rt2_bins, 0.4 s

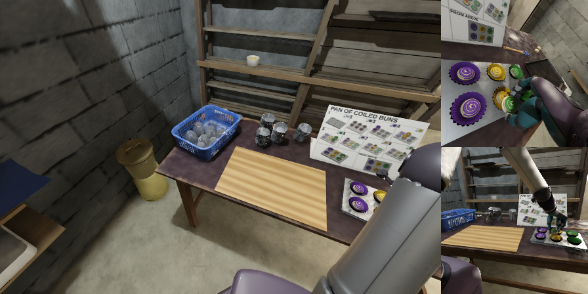R 532 -323 91, -1 1 -100, 58 -81 -1, 38, tips 15 19 125, 24 73 125, 7 71 125, -10 41 62, -21 40 56. Camera 18 182 744, 66 26 -70, 36 -93 0

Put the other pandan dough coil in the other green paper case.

0 134 63 124 128 128 109 195 128 128 128 128 128 128 128 128 128 128 128 128 128 128 128
